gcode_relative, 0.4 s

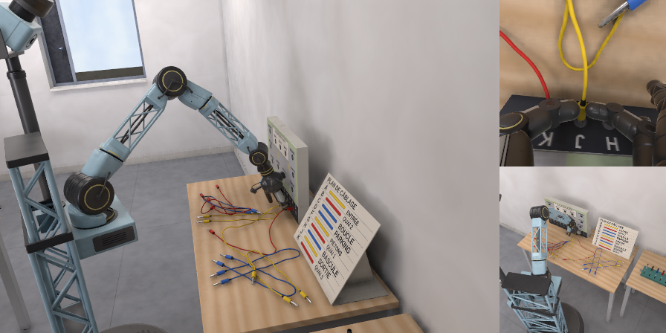R 830 -79 42, 32 -9 -94, 27 96 0, 6, tips 0 -16 159, 30 95 176, 0 13 161, -30 95 176. Base. Camera -82 -1439 888, 45 81 -37, 86 -51 -7

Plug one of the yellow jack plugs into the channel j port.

G91 G1 X1.7 Y0.0 Z0.1 A-0.2 B0.3 C-0.3 S0.0
M100 (thumb) 0.0 -14.4 9.0
M100 (middle) 0.0 20.2 14.0
